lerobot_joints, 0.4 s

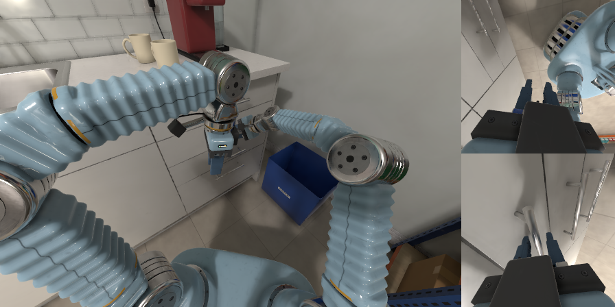R joints -18 41 4 79 30 36 33, 638 101 655, 30 73 -61, -46 -45 -76, 34. L joints -30 3 13 99 -18 100 -21, 320 103 781, -6 13 -99, -91 -41 0, 26. Torso joints 184. Camera 54 14 1091, 71 12 -69, 17 -99 0
{"right_j1.pos": -17.8, "right_j2.pos": 40.6, "right_j3.pos": 4.3, "right_j4.pos": 79.2, "right_j5.pos": 30.3, "right_j6.pos": 35.9, "right_j7.pos": 32.9, "right_grip.pos": 36, "left_j1.pos": -30.1, "left_j2.pos": 2.6, "left_j3.pos": 13.4, "left_j4.pos": 99.3, "left_j5.pos": -18.2, "left_j6.pos": 99.8, "left_j7.pos": -21.5, "left_grip.pos": 28, "t1.pos": 183.6}

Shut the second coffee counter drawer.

{"right_j1.pos": -15.6, "right_j2.pos": 33.5, "right_j3.pos": 4.3, "right_j4.pos": 83.6, "right_j5.pos": 30.2, "right_j6.pos": 38.9, "right_j7.pos": 32.1, "right_grip.pos": 64, "left_j1.pos": -30.1, "left_j2.pos": 2.5, "left_j3.pos": 13.5, "left_j4.pos": 99.4, "left_j5.pos": -18.2, "left_j6.pos": 99.8, "left_j7.pos": -21.5, "left_grip.pos": 28, "t1.pos": 183.7}
